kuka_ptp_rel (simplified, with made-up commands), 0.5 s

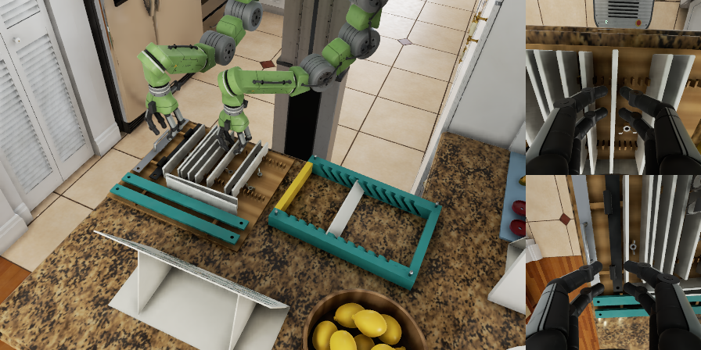R joints 5 8 52 57 68 -158 -25, 557 -238 134, 0 0 -100, 3 100 0, 29, tips 18 -23 147, 18 23 147, -18 23 147, -18 -22 146. L joints -35 -3 52 59 129 136 75, 445 -59 53, 0 0 -100, -1 100 0, 16, tips 18 16 146, 18 -16 147, -18 -16 147, -18 16 147. Torso joints 842. Base. Camera 1399 477 1053, -63 -28 -72, -44 90 3

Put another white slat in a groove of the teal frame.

L: GRIP(0.0)
L: SET_thumb({thumb_x 0.0, thumb_y -7.5, thumb_z 1.0})
L: SET_index({index_x 0.0, index_y 10.6, index_z 0.2})
L: SET_middle({middle_x 0.0, middle_y 10.6, middle_z 0.2})
L: SET_ring({ring_x 0.0, ring_y -9.9, ring_z 0.2})
